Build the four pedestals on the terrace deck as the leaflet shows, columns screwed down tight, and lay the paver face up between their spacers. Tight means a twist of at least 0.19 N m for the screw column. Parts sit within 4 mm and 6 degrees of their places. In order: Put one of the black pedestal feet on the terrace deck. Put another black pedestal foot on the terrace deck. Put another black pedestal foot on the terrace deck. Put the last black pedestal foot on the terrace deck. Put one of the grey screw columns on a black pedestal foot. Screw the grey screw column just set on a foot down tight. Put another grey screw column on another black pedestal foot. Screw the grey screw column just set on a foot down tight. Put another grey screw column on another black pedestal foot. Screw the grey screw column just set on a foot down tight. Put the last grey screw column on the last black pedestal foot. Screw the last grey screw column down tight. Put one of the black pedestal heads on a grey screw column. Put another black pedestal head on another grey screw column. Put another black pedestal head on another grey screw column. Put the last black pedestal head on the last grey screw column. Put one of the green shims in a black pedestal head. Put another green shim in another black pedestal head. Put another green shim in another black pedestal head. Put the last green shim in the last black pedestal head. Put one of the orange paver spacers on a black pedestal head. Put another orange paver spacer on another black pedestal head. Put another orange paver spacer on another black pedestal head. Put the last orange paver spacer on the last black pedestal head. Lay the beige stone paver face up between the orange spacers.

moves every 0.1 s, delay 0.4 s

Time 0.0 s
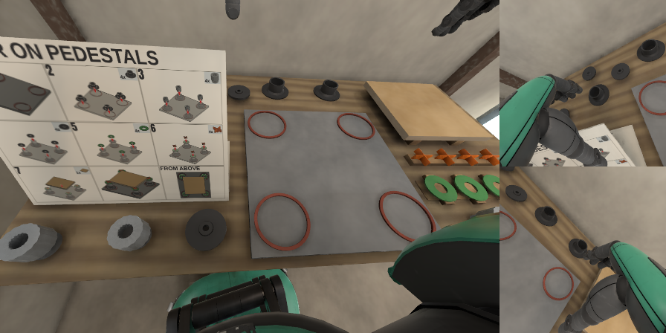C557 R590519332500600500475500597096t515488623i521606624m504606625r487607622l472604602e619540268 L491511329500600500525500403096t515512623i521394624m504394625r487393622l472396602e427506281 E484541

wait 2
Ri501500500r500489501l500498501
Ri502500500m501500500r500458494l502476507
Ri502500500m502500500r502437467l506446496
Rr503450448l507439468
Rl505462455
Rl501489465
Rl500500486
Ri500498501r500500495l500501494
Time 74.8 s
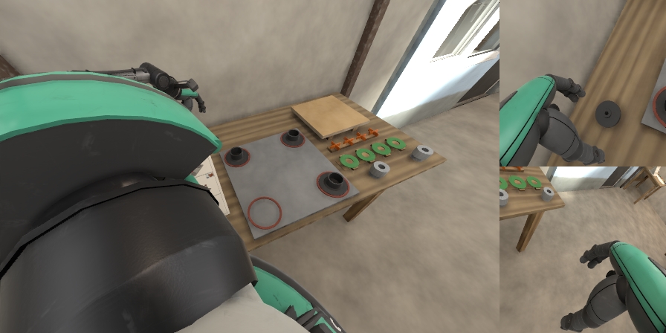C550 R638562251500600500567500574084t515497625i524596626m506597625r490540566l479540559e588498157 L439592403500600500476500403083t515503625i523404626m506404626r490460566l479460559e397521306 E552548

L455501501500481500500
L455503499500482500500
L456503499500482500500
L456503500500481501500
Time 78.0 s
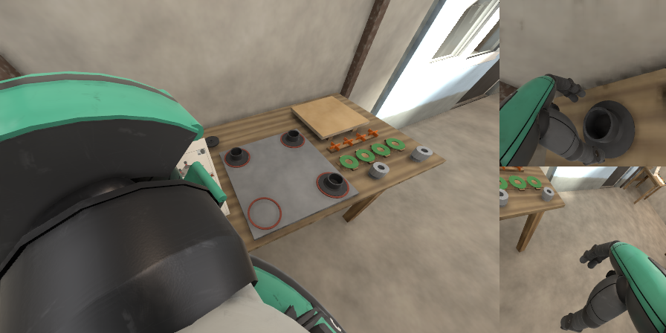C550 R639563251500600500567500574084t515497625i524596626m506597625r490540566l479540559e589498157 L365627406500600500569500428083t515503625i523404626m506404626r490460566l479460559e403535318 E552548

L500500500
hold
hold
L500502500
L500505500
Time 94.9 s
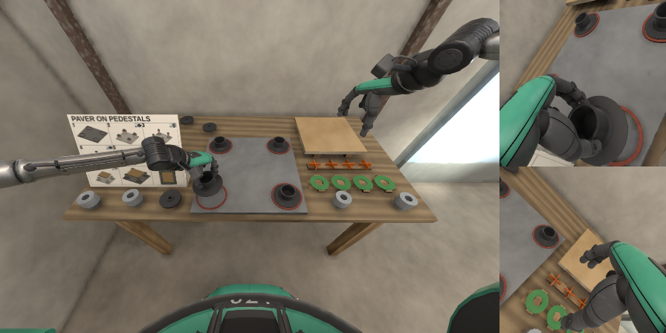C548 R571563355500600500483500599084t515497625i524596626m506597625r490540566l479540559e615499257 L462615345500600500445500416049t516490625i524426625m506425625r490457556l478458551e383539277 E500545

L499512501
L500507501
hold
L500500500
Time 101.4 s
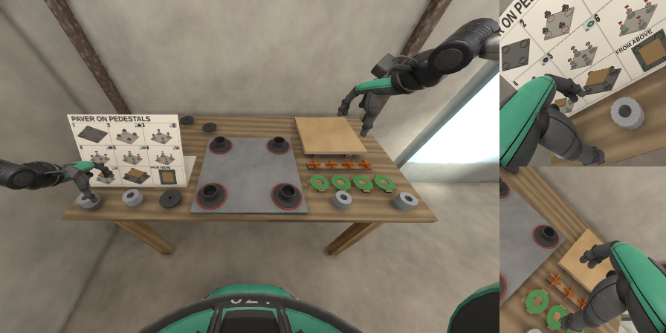C548 R571563355500600500483500599084t515497625i524596626m506597625r490540566l479540559e615499258 L370614338500600500510500401084t515503625i523404626m506404625r490460566l478461560e369531236 E500545

L475514502500496500500
L485517502500498500500
L492518501
L496515500
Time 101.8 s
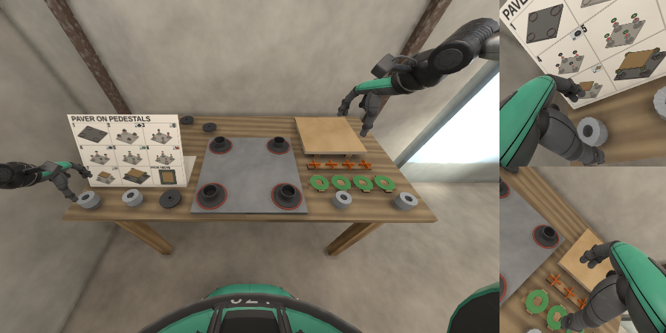C548 R571563355500600500483500599084t515497625i524596626m506597625r490540566l479540559e615499257 L351616339500600500524500403084t515503625i523404626m506404625r490460566l478461560e369532240 E500545

L497509501
hold
hold
hold
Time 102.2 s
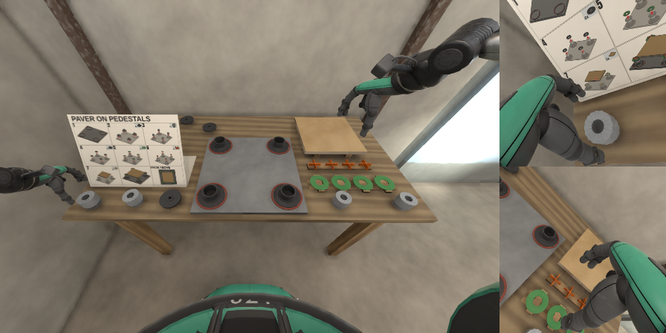C548 R571563355500600500483500599084t515497625i524596626m506597625r490540566l479540559e615499257 L343623340501600499528499404084t515503625i523404626m506404625r490460566l478461560e370535245 E500545

hold
L500501499
L500503499
L500508500
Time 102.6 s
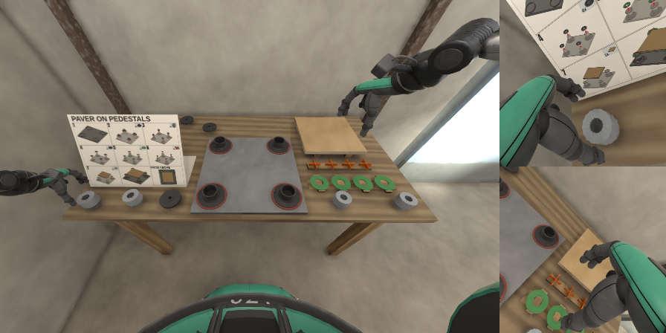C548 R571563355500600500483500599084t515497625i524596626m506597625r490540566l479540559e615499257 L343625340500600500528500404084t515503625i523404626m506404625r490460566l478461560e370536247 E500545

L501512500
L500515500
L500517501
L500517501
L500514500
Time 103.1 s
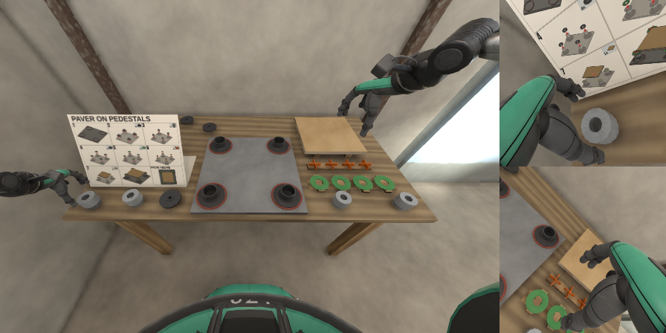C548 R571563355500600500483500599084t515497625i524596626m506597625r490540566l479540559e615499258 L343627340500600500528500404084t515503625i523404626m506404625r490460566l478461560e370536247 E500545

L499509500
L500505500
hold
hold
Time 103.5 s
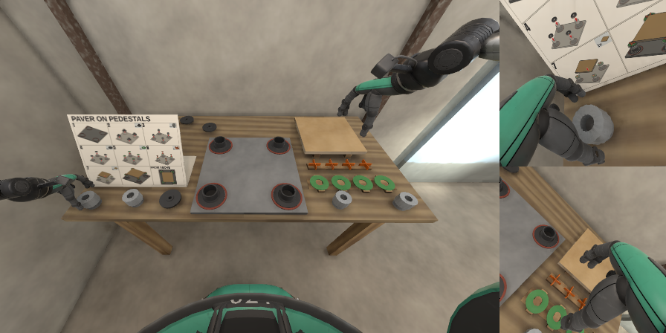C548 R571563355500600500483500599084t515497625i524596626m506597625r490540566l479540559e615499257 L343634340500600500528499404084t515503625i523404626m506404625r490460566l478461560e371539251 E500545

L500500499
hold
L500500500
hold
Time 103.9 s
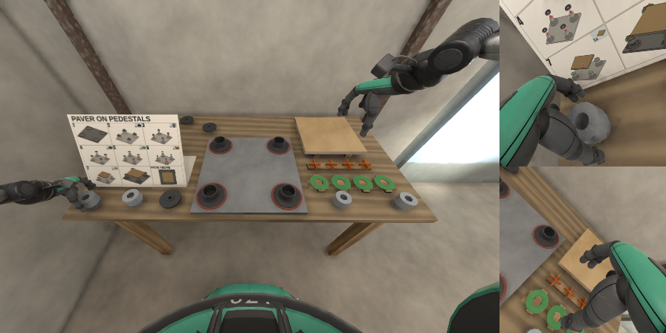C548 R571563355500600500483500599084t515497625i524596626m506597625r490540566l479540559e615499258 L343637340500600500528500404084t515503625i523404626m506404625r490460566l478461560e372540252 E500545

Lt500496500i500503500m500505500
hold
Lt500496500i500503500m500505500
Lt500496500i500503500m500505500
Li500503500m500505500
Lt500497500i500503500m500505500
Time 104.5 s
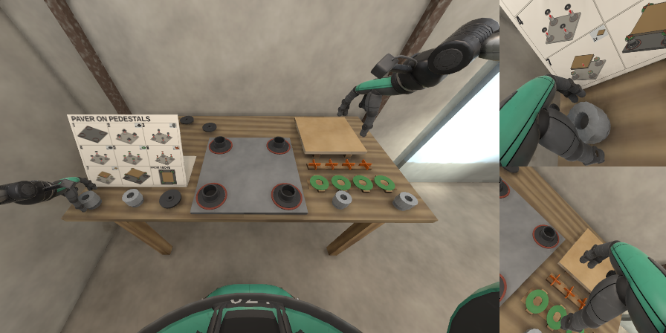C548 R571563355500600500483500599084t515497625i524596626m506597625r490540566l479540559e615499257 L343637340500600500528500404080t515501625i523405626m506407625r490460566l478461560e372540252 E500545

Lt500497500i500503500m500505500
Lt500497500i500503500m500505500
Lt500497500i500503500m500505500
Lt500497500i501503500m500505500
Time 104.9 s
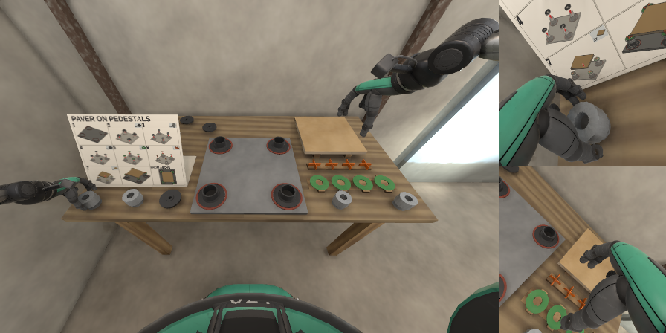C548 R571563355500600500483500599084t515497625i524596626m506597625r490540566l479540559e615499257 L343637340500600500528500404071t515497625i523409626m506413625r490460566l478461560e372540252 E500545

Lt500497500i501503500m500505500
Lt500496500i500503500m500505500
Lt500496500i500504500m500505500
Lt500501500i500504500m501500500
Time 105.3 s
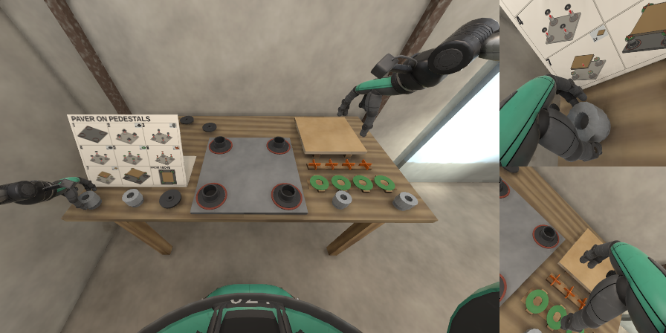C548 R571563355500600500483500599084t515497625i524596626m506597625r490540566l479540559e615499257 L343637340500600500528500404062t515493625i523413626m506419625r490460566l478461560e372540252 E500545

Li500504500
Li500504500
Li500505500
Li500505500
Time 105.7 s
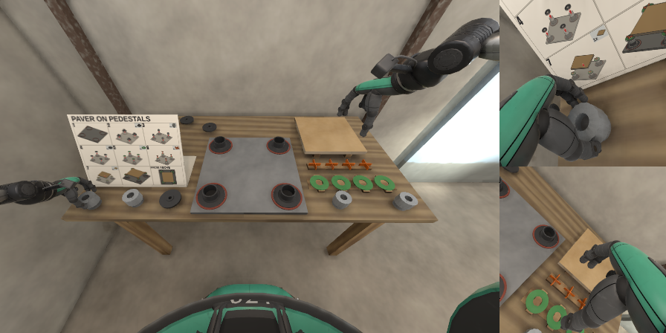C548 R571563355500600500483500599084t515497625i524596626m506597625r490540566l479540559e615499257 L343637340500600500528500404057t515491625i524417626m506422626r490460566l478461560e372540252 E500545

Li500506500
Li500501500
Lt501487499i499506498m499507498r500500499l501500499
L500499500t502473497i499511498m499512497r500500497l501500497
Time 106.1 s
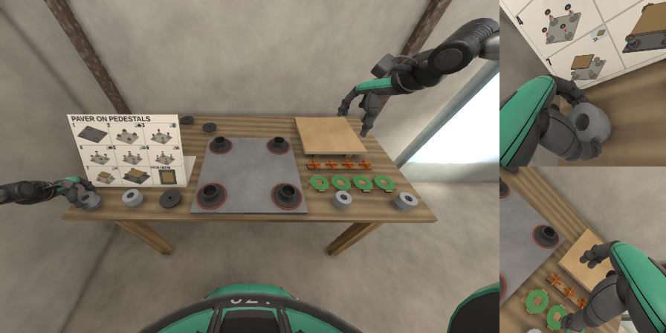C548 R571563355500600500483500599084t515497625i524596626m506597625r490540566l479540559e615499257 L343637340500600500528500404056t515493625i524422626m507421626r490460566l478461560e372540252 E500545

L500497499t502465493i498517496m499516495
L500492499t502467494r500500497l501500497
L500487500t502466493i498519496m500518495r500500497l501500497
L500482500
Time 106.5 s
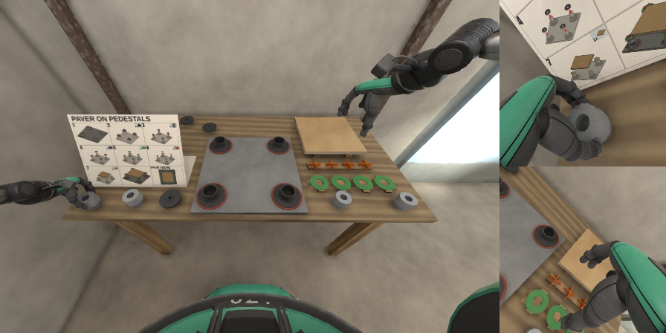C548 R571563355500600500483500599084t515497625i524596626m506597625r490540566l479540559e615499257 L343637340500600500528500404052t515491624i524425625m506424625r490460566l479461559e372540252 E500545

L500477499r500500497l500500498
L501473499
L503471500500499500500t502465493r500499497l500499498
L510472500500498500500
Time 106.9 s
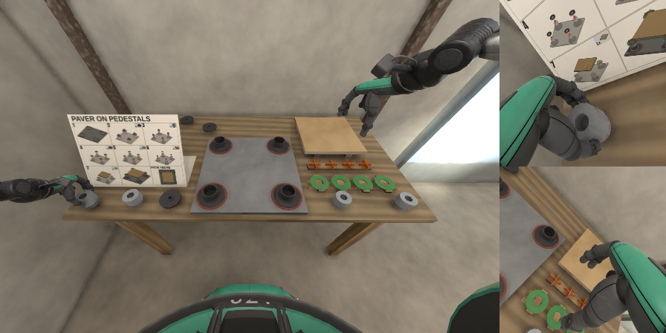C548 R571563355500600500483500599084t515497625i524596626m506597625r490540566l479540559e615499257 L343633340500600500528500404050t515490625i524426625m506424625r490460562l480461555e371539251 E500545

L520476500500497500500
L530482501500495500500t503465492r500499498l500499499
L539489501500494500500
L545493500500493500500
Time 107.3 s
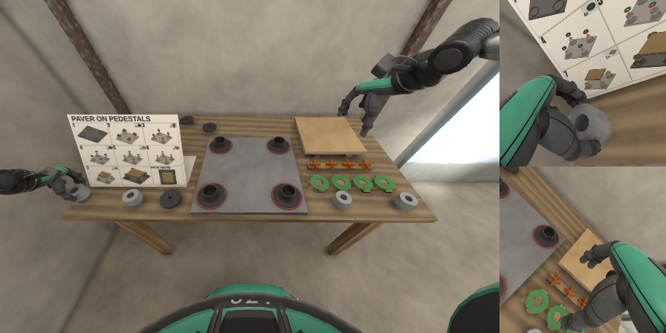C548 R571563355500600500483500599084t515497625i524596626m506597625r490540566l479540559e615499258 L344622340500600500529500404050t514490625i524426625m506425625r490460559l479460553e370535245 E500545

L547495500500492499500
L547496499500492499500r500499499l500499499
L547496499500493500500
L546495500500493500500
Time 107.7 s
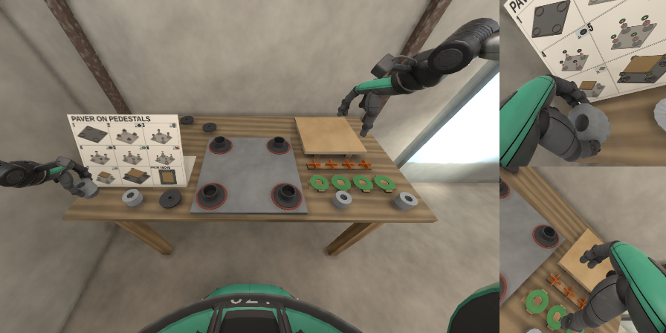C548 R571563355500600500483500599084t515497625i524596626m506597625r490540566l479540559e615499258 L357615340499600500536500407050t514490624i524426625m506425625r490459557l479459551e369532240 E500545

L545494500500492499500
L545495500499492499500
L545496500499493500500
L546497501500493500500
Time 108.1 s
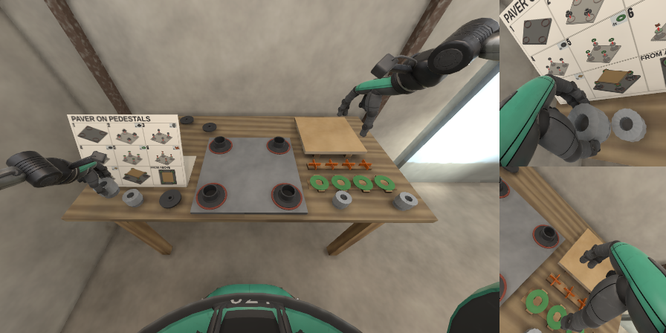C548 R571563355500600500483500599084t515497625i524596626m506597625r490540566l479540559e615499258 L377613339499600501546501411049t514490624i524426625m506425625r490458556l478458550e369532240 E500545

L548498502500493500500e507508531
L547499503499492500500
L545499506499492500500
L545502506499493500500t504465493r499499500
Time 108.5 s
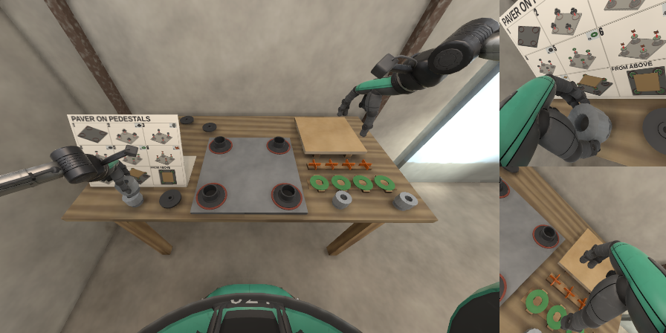C548 R571563355500600500483500599084t515497625i524596626m506597625r490540566l479540559e615499257 L397611339500600500556500417049t514490624i524426625m506425625r490458556l478458550e370534246 E500545

L545502506500493500500
L545502506500492500500
L546502506500493500500e526511539
L546501506500493500500
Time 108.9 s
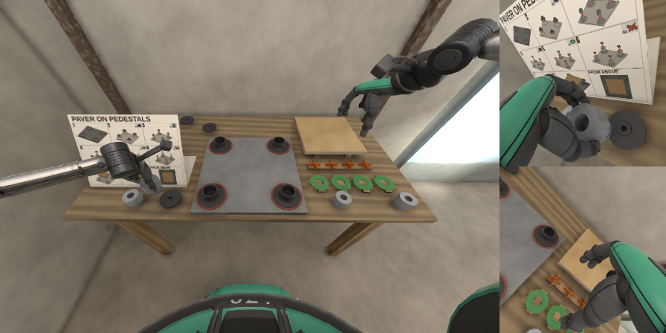C548 R571563355500600500483500599084t515497625i524596626m506597625r490540566l479540559e615499258 L416611341500600500565500424049t514490624i524426625m506425625r490458556l478458550e374539260 E500545

L546501506500493500500
L544502505499493500500
L539502504500494500500e532509527
L530504504500495500500
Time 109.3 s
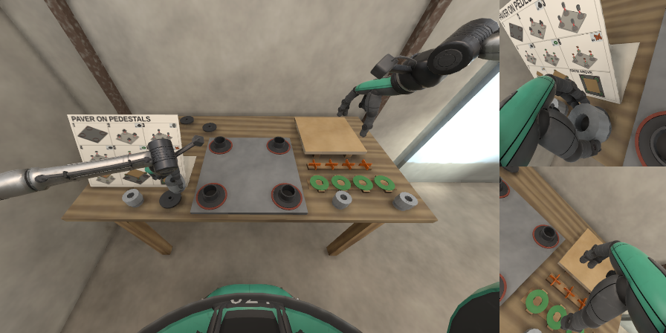C548 R571563355500600500483500599084t515497625i524596626m506597625r490540566l479540559e615499258 L436612343500600500573500432049t515490624i524426625m506425625r489457556l478458550e384545277 E500545

L521509504500497500500
L514514502
L508515501
L504512501
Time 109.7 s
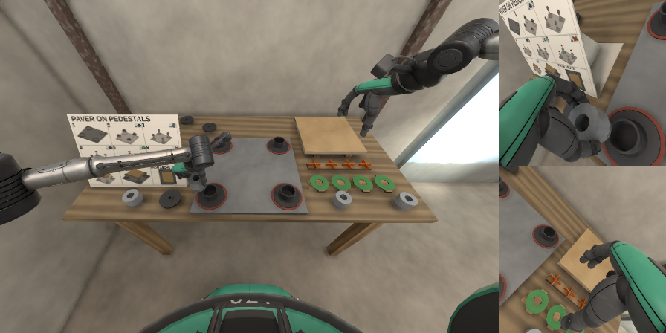C548 R571563355500600500483500599084t515497625i524596626m506597625r490540566l479540559e615499257 L454613345500600500579500439049t515490624i524426625m506425625r489457556l478458550e398549290 E500545

L502508500
L501504500
hold
hold
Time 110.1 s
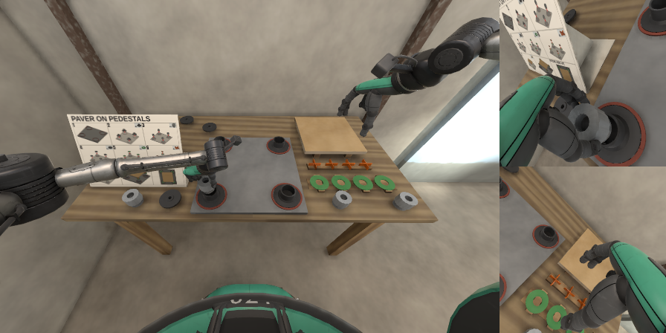C548 R571563355500600500483500599084t515497625i524596626m506597625r490540566l479540559e615499257 L459619346499600500581500441049t515490624i524426625m506425625r489457556l478458550e405553294 E500545

hold
L501500500500499500500
L501501500
L501502501
L500503501
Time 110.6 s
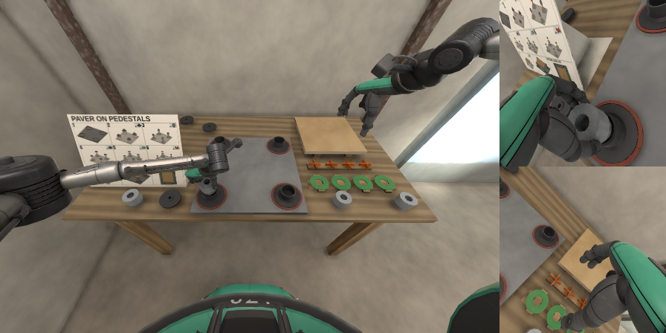C548 R571563355500600500483500599084t515497625i524596626m506597625r490540566l479540559e615499257 L459621346500600500580500441049t515490624i524426625m506425625r489457556l478458550e406554294 E500545

L500504500
L500505500
L500505500
L500505499
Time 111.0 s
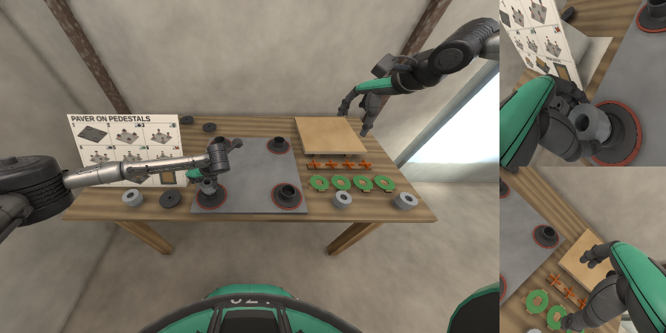C548 R571563355500600500483500599084t515497625i524596626m506597625r490540566l479540559e615499257 L460621347500600500581500441049t515490624i524426625m506425625r489457556l478458550e406554294 E500545

L500506499
hold
hold
L499505499
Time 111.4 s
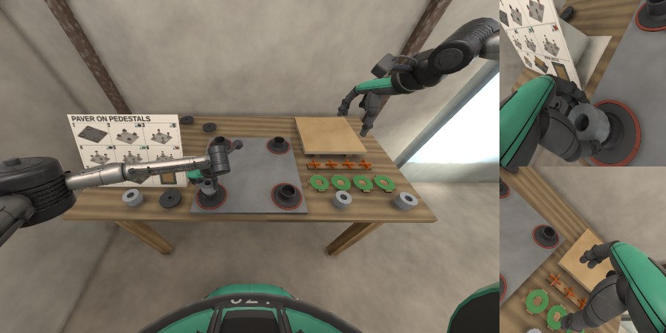C548 R571563355500600500483500599084t515497625i524596626m506597625r490540566l479540559e615499258 L460623347500600500581500441049t515490624i524426625m506425625r489457556l478458550e407555294 E500545

L499504499
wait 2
L500504499500503500500
L500504499500506500500
L500504499500510500500e494495498
L500504499499514500500
L500504500499517500500
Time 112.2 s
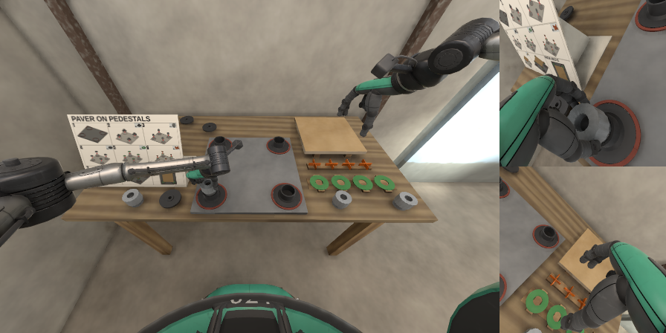C548 R571563355500600500483500599084t515497625i524596626m506597625r490540566l479540559e615499258 L460623347500600500581500441049t515490624i524426625m506425625r489457556l478458550e406555294 E500545

L501504500500519500500
L500504499500519500500
L500504499500520500500
L501504500500520500500t501465492m500516495
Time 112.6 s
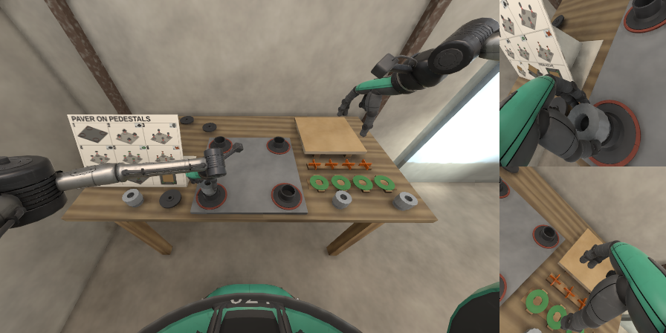C548 R571563355500600500483500599084t515497625i524596626m506597625r490540566l479540559e615499258 L460623347500600500572500431049t516490624i524426625m506425625r489457556l478458550e404553293 E500545

L501504500500520500500e489492493
L500504500500520500500
L500504500500520500500
L500504500500520500500
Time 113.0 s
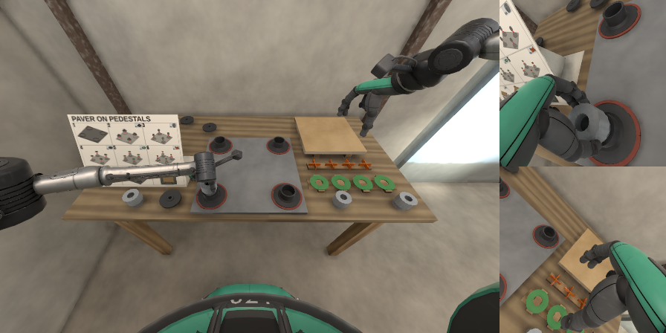C548 R571563355500600500483500599084t515497625i524596626m506597625r490540566l479540559e615499258 L460623347500600500551500414049t516490624i524426625m506425625r489457556l478458550e398551290 E500545

L500504500500520500500
L500504500500519500500
L500503500500519500500
L500503500500520500500
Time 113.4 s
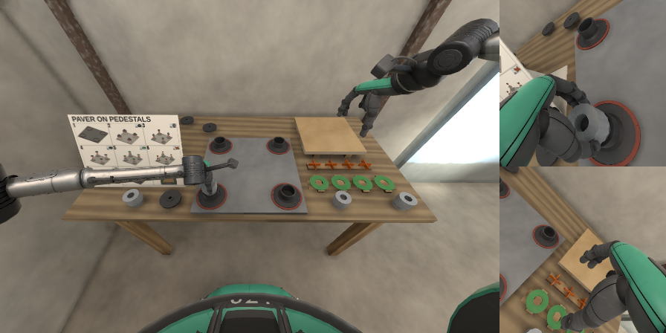C548 R571563355500600500483500599084t515497625i524596626m506597625r490540566l479540559e615499258 L461623347500600500524500403049t514491624i524427625m506425625r489457556l478458550e393548287 E500545

L500503500500520500500
L499503500500520500500e494491496
L499503500500520500500
L499502500500519500500
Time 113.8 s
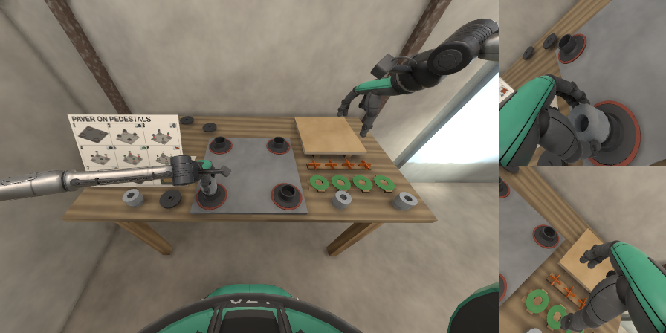C548 R571563355500600500483500599084t515497625i524596626m506597625r490540566l479540559e615499258 L461623347500600500496500400049t514491624i524427625m507425625r489457556l478458550e389546283 E500545

L499502500500519500500
L499502500500520500500t504464493i497517496
L499502500500520500500
L499503500500518500500
